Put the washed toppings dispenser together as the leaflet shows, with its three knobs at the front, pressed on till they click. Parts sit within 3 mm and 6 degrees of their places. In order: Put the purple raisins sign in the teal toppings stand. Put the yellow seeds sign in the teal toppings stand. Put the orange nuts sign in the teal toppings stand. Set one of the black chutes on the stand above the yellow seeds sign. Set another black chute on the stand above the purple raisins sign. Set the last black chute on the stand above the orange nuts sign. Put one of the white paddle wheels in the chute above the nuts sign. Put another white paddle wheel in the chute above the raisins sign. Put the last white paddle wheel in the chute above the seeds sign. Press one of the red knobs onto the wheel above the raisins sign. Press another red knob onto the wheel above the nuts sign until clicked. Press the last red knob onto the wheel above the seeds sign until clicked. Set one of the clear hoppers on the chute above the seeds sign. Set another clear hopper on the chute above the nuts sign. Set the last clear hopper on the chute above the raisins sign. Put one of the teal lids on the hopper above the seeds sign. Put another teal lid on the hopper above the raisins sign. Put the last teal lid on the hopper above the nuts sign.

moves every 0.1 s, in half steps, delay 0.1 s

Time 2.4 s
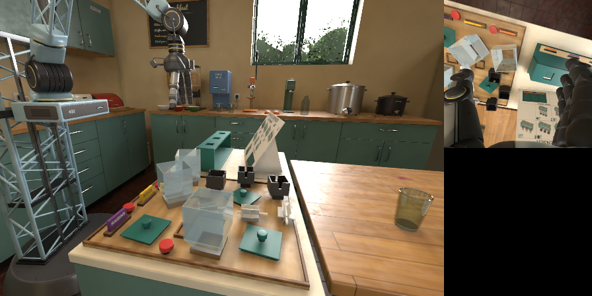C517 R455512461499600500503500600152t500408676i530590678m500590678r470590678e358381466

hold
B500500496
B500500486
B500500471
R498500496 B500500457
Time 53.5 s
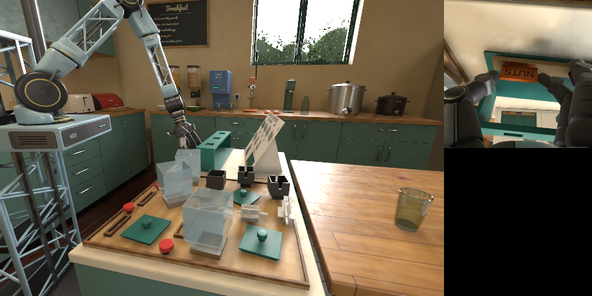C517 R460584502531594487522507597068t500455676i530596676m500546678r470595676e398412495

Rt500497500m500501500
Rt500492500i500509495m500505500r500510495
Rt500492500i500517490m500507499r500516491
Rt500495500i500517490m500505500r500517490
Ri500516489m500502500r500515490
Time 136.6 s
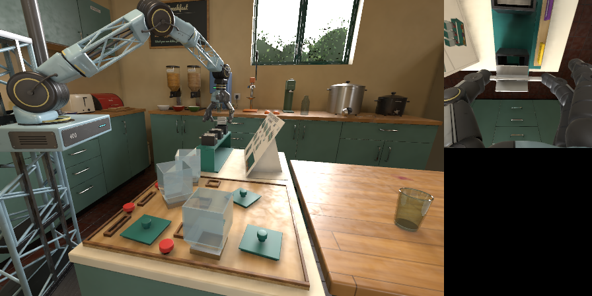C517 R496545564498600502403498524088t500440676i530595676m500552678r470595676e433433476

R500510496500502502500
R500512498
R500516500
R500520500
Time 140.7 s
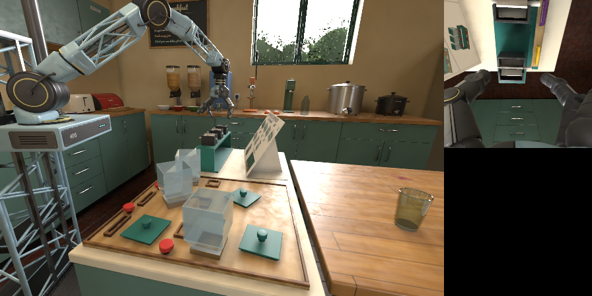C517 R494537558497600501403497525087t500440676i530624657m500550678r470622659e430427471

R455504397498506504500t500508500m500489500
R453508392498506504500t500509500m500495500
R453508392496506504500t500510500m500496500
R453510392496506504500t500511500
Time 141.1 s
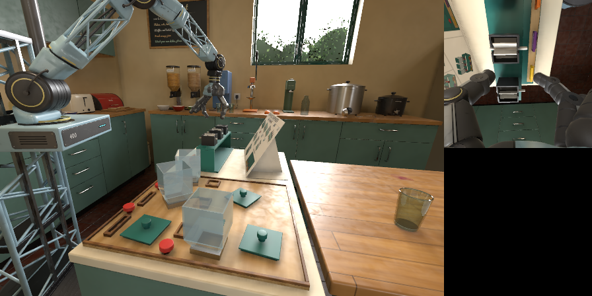C517 R485536537496600500404496529067t500448676i530624657m500538678r470622659e422414458

R453508394496506504500t500507500m500499500
R455508393498506506500t500502500i500499502m500494499r500502498
R455508395498506506500t500501500i500501500m500500499r500503497
R455508395496506504500t500504500m500501500
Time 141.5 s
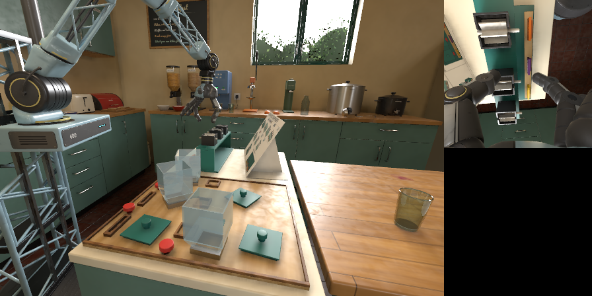C517 R476538516494600498406495533056t500457676i530625657m500536678r470622660e414405447

R453508392496506504500t500503500i500499501m500499500r500503497
R453508394496504504500t500505499i500497503m500493499r500501499
R455508393496506504500t500503499i500500499m500501500r500503497
R455508395t500502500i500501499r500505496
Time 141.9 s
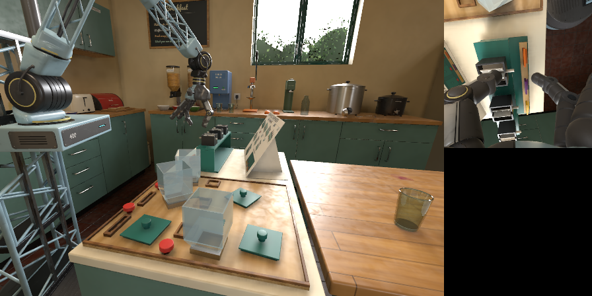C517 R467540494492600497407494537050t500459676i530624658m500533678r470621661e404398438

R453508394498506504500
R453508392498506504500
R455508393496506504500r500501499
R453508394496506504500
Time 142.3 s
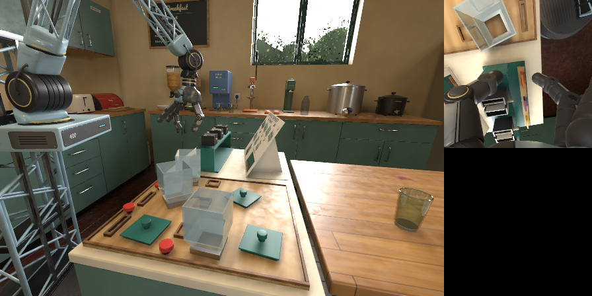C517 R458542473490599496409493540051t500461676i530625657m500536678r470625657e394393431

R453508394496506504500
R453508394496506504500
R455508395496506502500
R455508395496506502500
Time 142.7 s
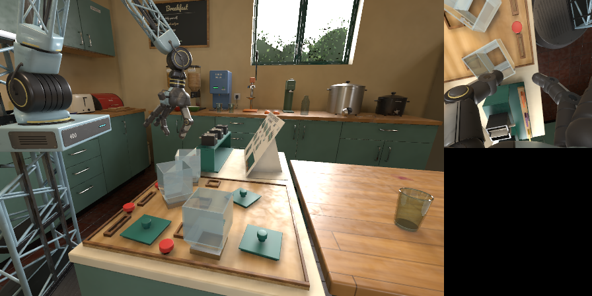C517 R448543451488599494411492544051t500461676i530625657m500536678r470625657e384389426

R453508392496506504500
R453506392496506504500
R455510395496506504500
R455512395
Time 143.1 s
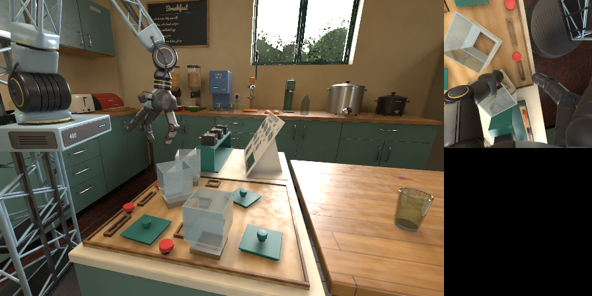C517 R439545430487599493413492548051t500461676i530625657m500536678r470625657e377387422

R457522397496504502500
R457532403496506502500
R464548415496506504500
R469562428496504504500
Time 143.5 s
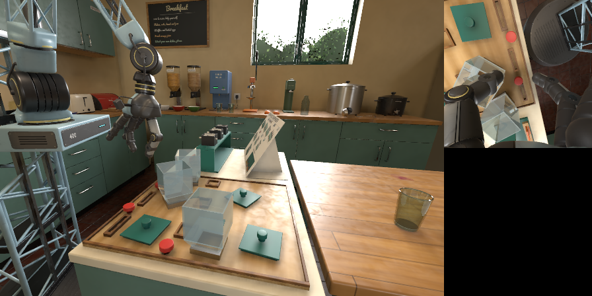C517 R430549409485599492414491551051t500461676i530625657m500536678r470625657e374387417

R476576442496502502500
R483584457496502500500
R488588473
R493588485
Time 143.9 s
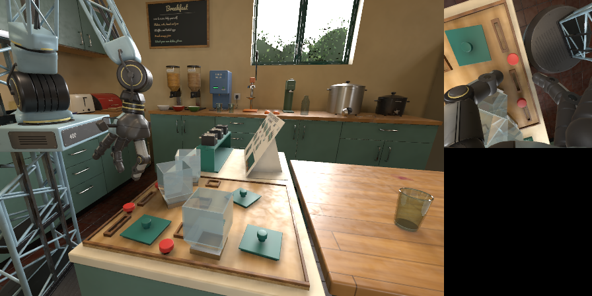C517 R425563397484598491416491553051t500461676i530625657m500536678r470625657e384392407

R496582494498500500500
R500570498
R502550500
R500524502
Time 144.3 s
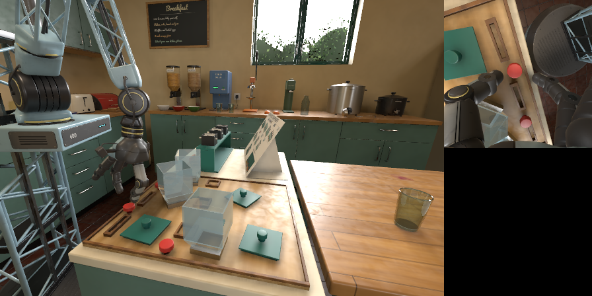C517 R424580394483598491416491554051t500461676i530625657m500536678r470625657e400402402

hold
hold
hold
R502514498
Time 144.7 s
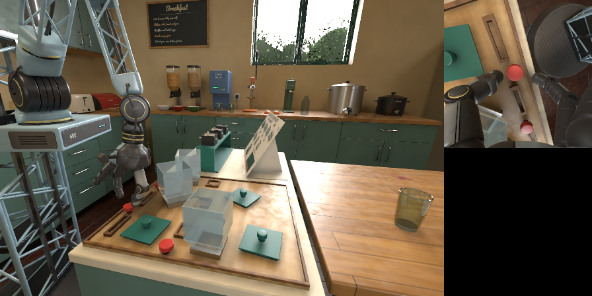C517 R424583395483598490416491553051t500461676i530625657m500536678r470625657e403404402

R502526498
R502534500
R500528500
R498518500
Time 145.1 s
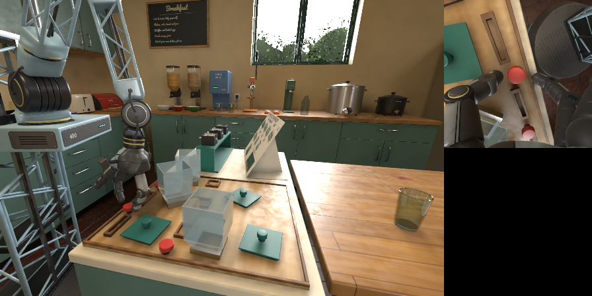C517 R424587394483598490416491553051t500461676i530625657m500536678r470625657e408407402

hold
hold
hold
Rt500504500m500497500
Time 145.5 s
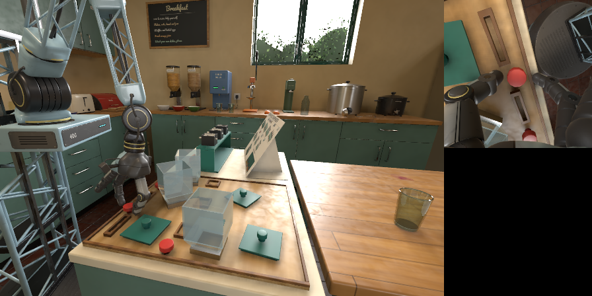C517 R424589394483598490416491553051t500461676i530625657m500536678r470625657e410409402

Rt500507500m500494500
Rt500510500m500490500
Rt500511500m500489500
Rt500511500m500489500
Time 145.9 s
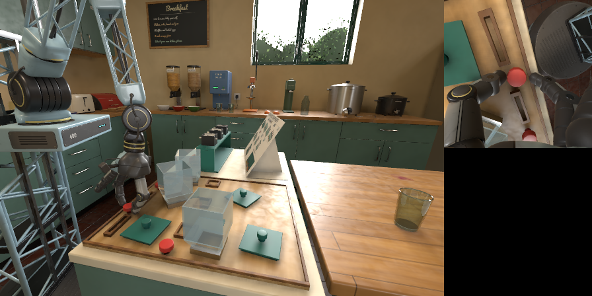C517 R424589394483598490416491553037t500469676i530625657m500529678r470625657e410408402

Rt500504499i500499501m500496499r500499501
Rt500506497i500495504m500490496r500495504
Rt500510496i500493506m500483494r500493506
Ri500493506m500483494r500493506
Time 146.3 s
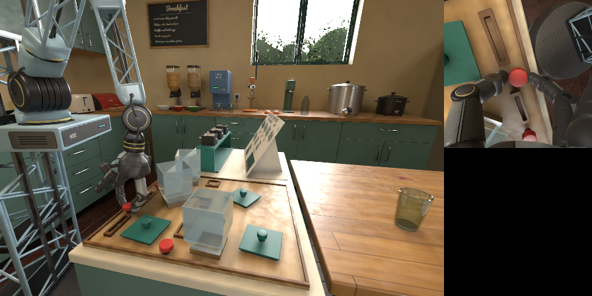C517 R424589394483598490416491553030t500472676i530622660m500526678r470622659e410408402

Rt500512496i500492506m500483494r500492506
R500488500i500492506r500492506
R500468500i500492506r500492506
R500452500i500492505r500492505
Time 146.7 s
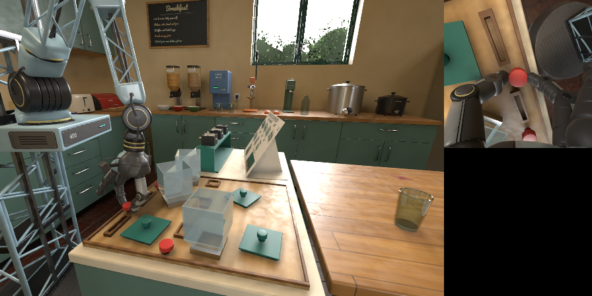C517 R424588394483598490416491553029t500473675i530613667m500525677r470613667e410408402

R500450500i500493505r500492505
R500464500
R500482500i500496502r500494503
Ri500501499
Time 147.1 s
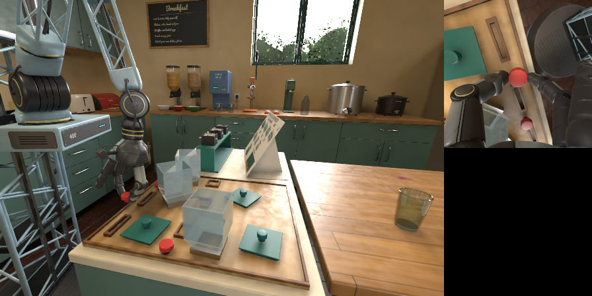C517 R424579394484598490416492553029t500473675i530606672m500525677r470604672e400402402

Rr500495502
Ri500498501r500495502
R500496500t500514496i500497501m500479493
R500472500t500522492i500498501m500467486r500499500
R500444500t500526489i500497501m500462482r500499500
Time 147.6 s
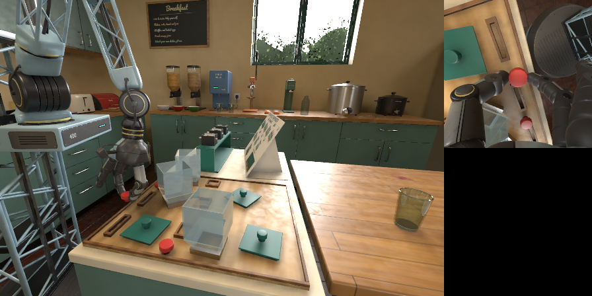C517 R424579394483598490416491553029t500473675i530603673m500525677r470597675e399401402

R504414506502502498500i500496502m500462482r500499501
R511400515504504496500i500495502m500462482e403446535
R526400532509510493500i500495502r500498501
R537412551515516489500i500496502
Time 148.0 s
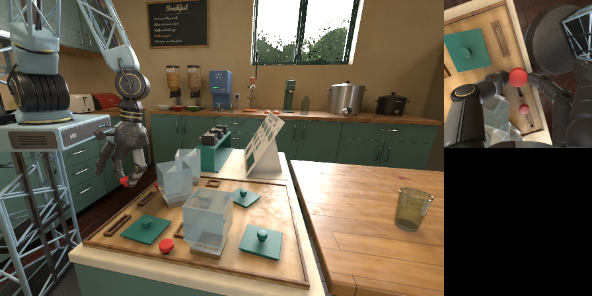C517 R425564396485598491417492555028t500474675i530599674m500525677r470596676e384392406

R551438568519522487500
R559460578523524484500
R564480587523526484500
R564488589523528484500
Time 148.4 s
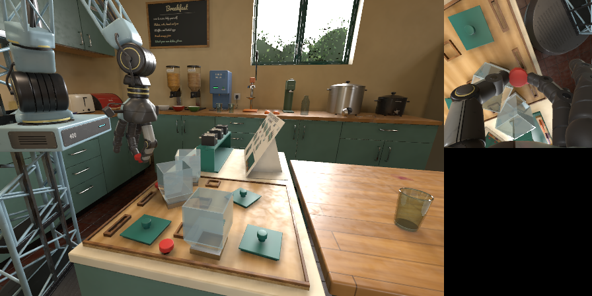C517 R434550408493600503424493565028t500474675i530596676m500525677r470594676e372387413

R566490593523530484500
R566492593521530481500
R565492595517528481500
R565492597515526481500
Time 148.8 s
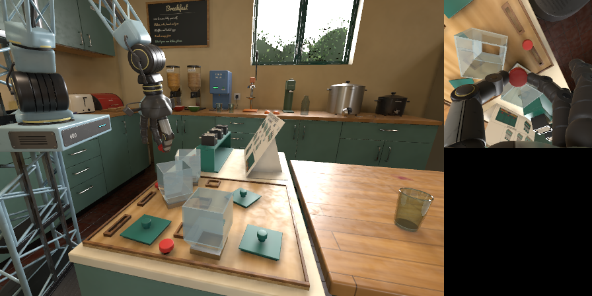C517 R447548427506598517438491578028t500474675i530595676m500525677r470594676e374387413

R565492599515526481500
R563492599513526481500
R559492598512524479500
R555492602510522479500
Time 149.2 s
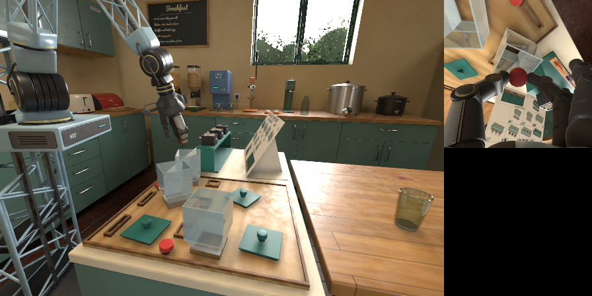C517 R460546446521595523452490587028t500474675i530595676m500525677r470594676e378388416

R540494591508518478500
R529496578505514480500
R521496568505514482500
R517496567505512482500
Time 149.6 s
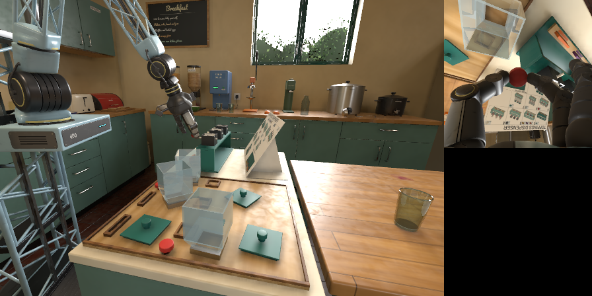C517 R469545464537590523463492592028t500474675i530595676m500525677r470594676e381388424

R513496573505512482500
R509496573503510482500e513504539
R506494579503512480500e517506537
R500496586504512476500e521508542
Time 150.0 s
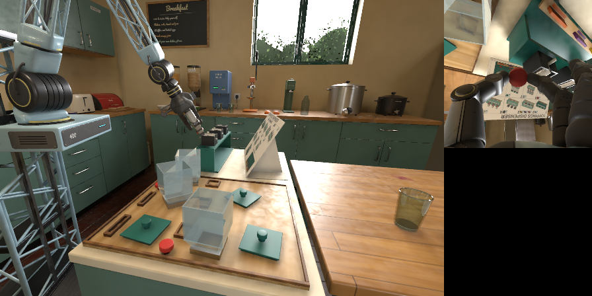C517 R472544478549584522470493595028t500474675i530595676m500525677r470594676e383388432

R493496598504512474500e528512552
R489496605502512472500e534516559
R485494605502514470500e542522565
R480494607502514468500e549530574
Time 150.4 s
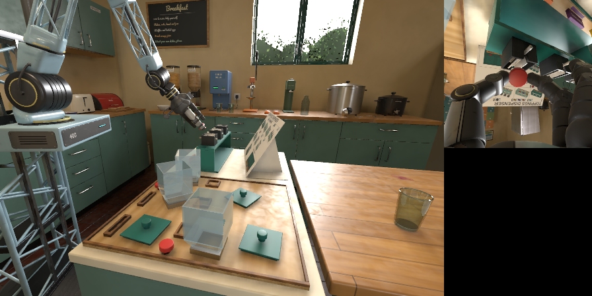C517 R472543496564575518477496597028t500474675i530595676m500525677r470594676e388390442

R478494607502514466500e556538582
R477494599502514466500
R474496586500518466500
R473494572501520464500
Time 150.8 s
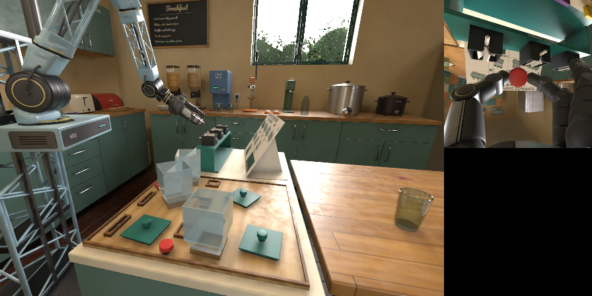C517 R468541516580559512487498599028t500474675i530595676m500525677r470594676e398397458

R471496564499520464500
R474498554499520464500
R472500550497520464500
R481514547498520466500
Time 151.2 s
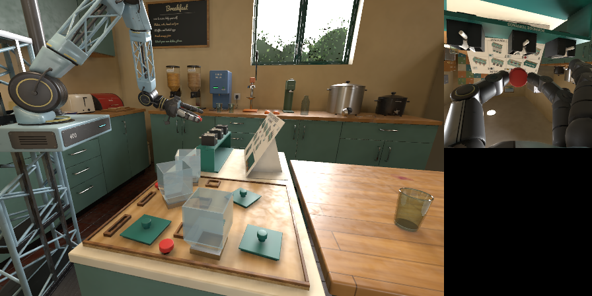C517 R463539529592539500500500600028t500474675i530595676m500525677r470594676e406408479

R491534541498520468500
R510562525498516476500e548608594
R528586508
R539588493
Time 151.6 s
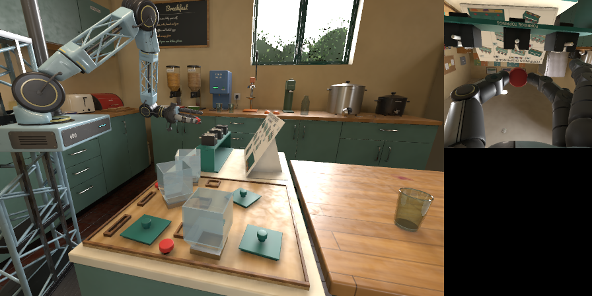C517 R461545536597519487513500599028t500474675i530595676m500525677r470594676e412426500

R539572489
R526544494
hold
hold
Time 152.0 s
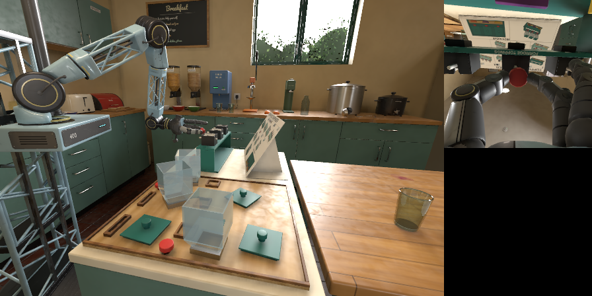C517 R468559535597517486515500599028t500474675i530595676m500525677r470594676e420440506

hold
hold
R502500498
R504498496502500502500
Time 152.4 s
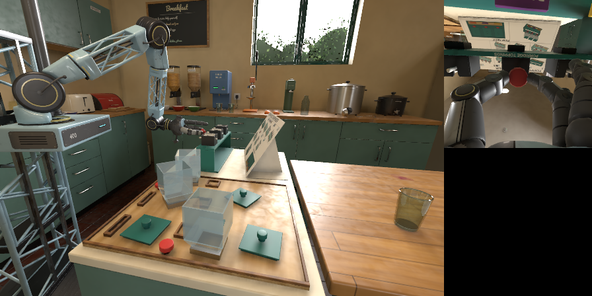C517 R469560535597517486514500599028t500474675i530595676m500525677r470594676e420440506

R506498494
R506498496
R506500498
R508500499
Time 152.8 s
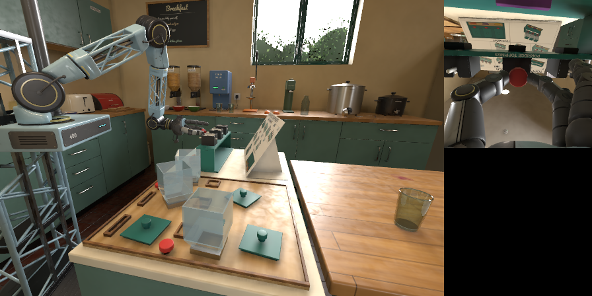C517 R470560534597518486514500599028t500474675i530595676m500525677r470594676e420439505

R510500497
R510500497
R510500497
R510500497
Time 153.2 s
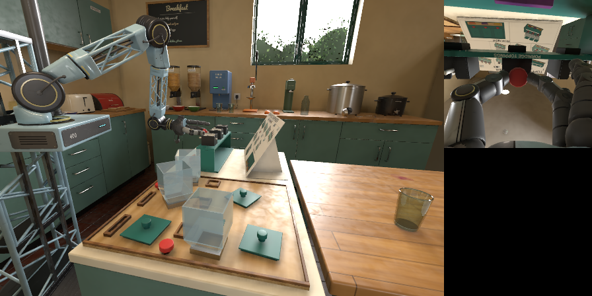C517 R472560534597518486514500599028t500474675i530595676m500525677r470594676e421439504

R512500497
R512500497
R512500497
R510500497
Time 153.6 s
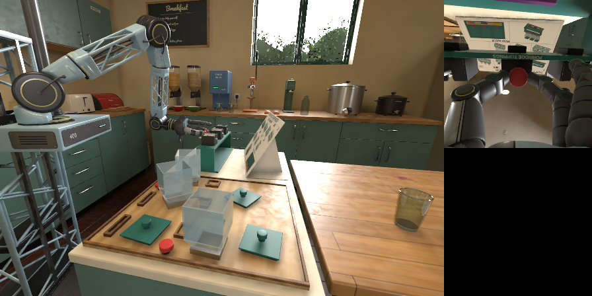C517 R474560533597519486514500599028t500474675i530595676m500525677r470594676e422439504

R508500497
R508500497t500525490i500499500m500461481
R506500498
hold
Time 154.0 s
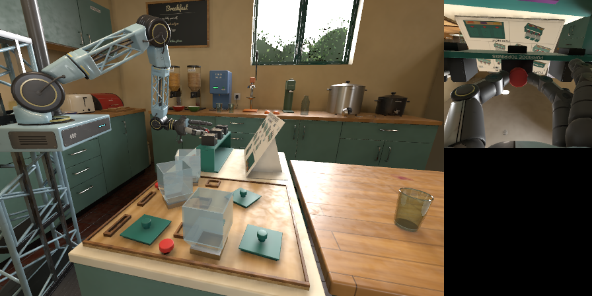C517 R475560533597518486514500599028t500474675i530595676m500525677r470594676e422439503

hold
R506500498
R508500497
hold
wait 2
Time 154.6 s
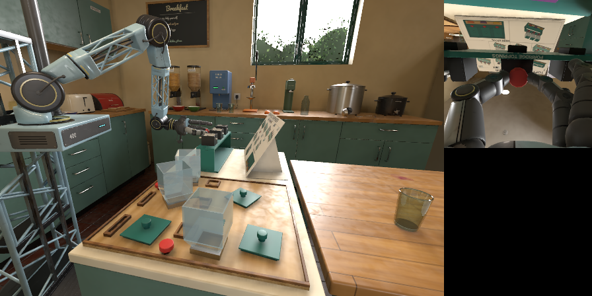C517 R475559533597518486514499599028t500474675i530594676m500525677r470594676e422439503

R500502500
R494502500e504504500
R490502501e504504500
R488500501
hold
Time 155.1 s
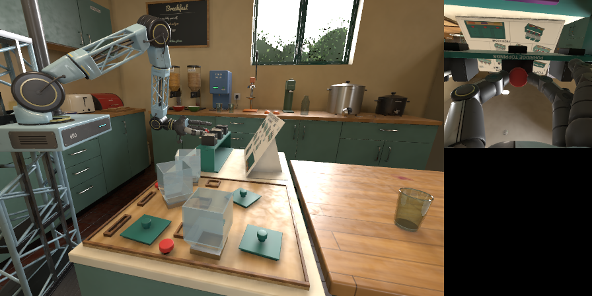C517 R474560533597519486514500599028t500474675i530594676m500525677r470594676e422439503

R496500502
hold
hold
R502500500
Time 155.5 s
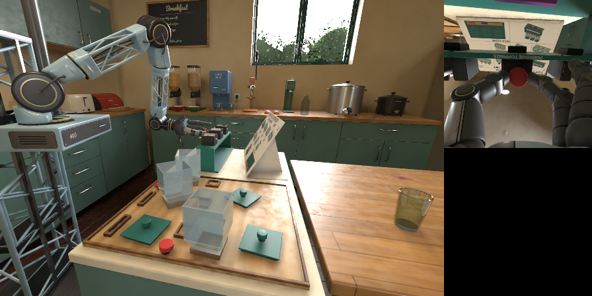C517 R473560533597518486514500599028t500474675i530594676m500525677r470594676e422440503

R506500498
hold
hold
R500498500
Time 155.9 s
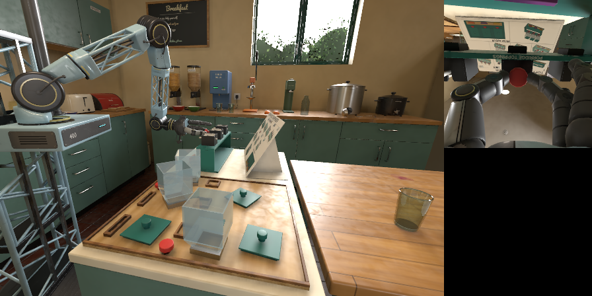C517 R474560533597518486514500599028t500474675i530594676m500525677r470594676e422440503

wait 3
Rt500513496m500479492
Rt500499500m500499500
Rm500501500
hold
Rt500500499
Rt500499500m500500499
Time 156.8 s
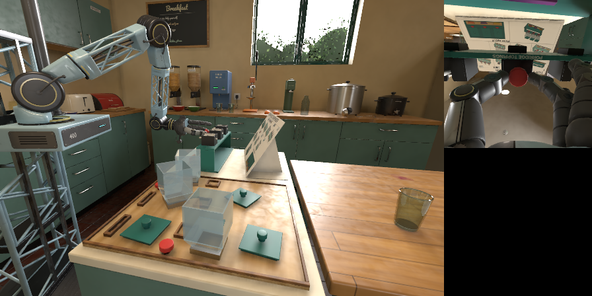C517 R474560533597519486514500599032t500472675i530594676m500528678r470594676e422439503

Rt500495500i500502499m500504500r500502499
Rt500492500i500515492m500507500r500515492
Ri500517491r500517491
Rt500496500i500516490m500503500r500516490
Ri500515489r500515490
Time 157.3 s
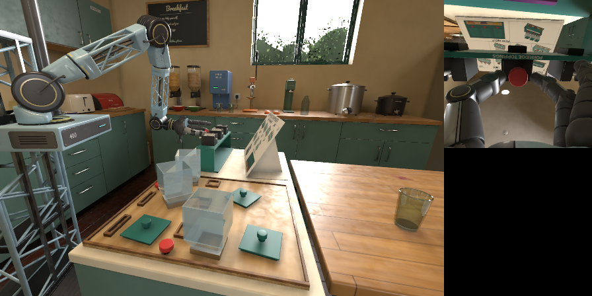C517 R474560533597518486514500599044t500465675i530606671m500533678r470606670e422439503

Rt500500501i500513490r500513491
Ri500509494r500510492
Ri500505496
Ri500502498r500503497
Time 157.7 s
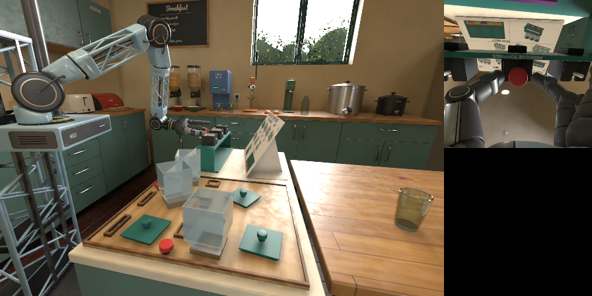C517 R474560533597519486514500599046t500464676i530623658m500534678r470622660e422439503

Rr500504496
hold
R498496500t500498500i500501499m500502501r500505496
R484480503t500497500
R466458506500502500500m500502500r500503497
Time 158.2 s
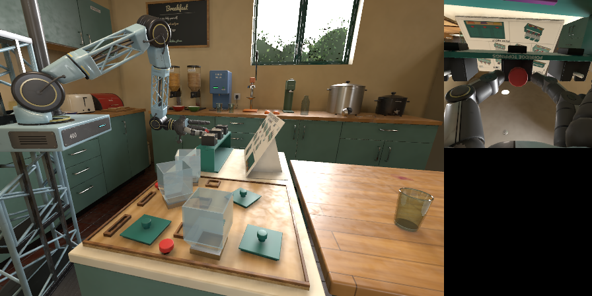C517 R474560533597519486514500599047t500464676i530624657m500534678r470622659e422439503

R460434493504508504500
R468426472508514507500
R482444443513522511500
R493472423517530513500e496454440
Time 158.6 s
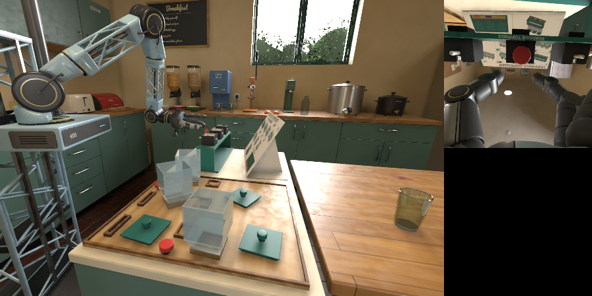C517 R467548532596521482518498598051t500462676i530624657m500536678r470625657e416428499

R500490416519534513500e506466438
R502496412521534512500
R500496412523532510500
R502494416528530508500
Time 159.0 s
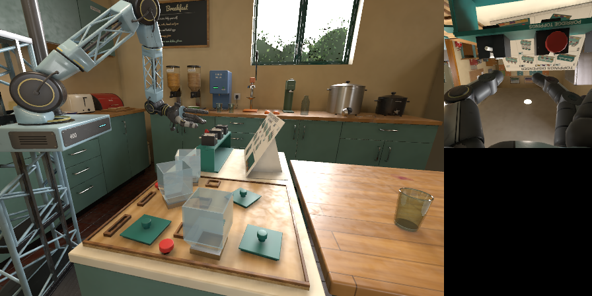C517 R466545516589532467539488591051t500461676i530624657m500536678r470625656e415420487

R502494416528530506500
R502494418530530506500
R502494420530528506500
R500494420530526506500e481458422
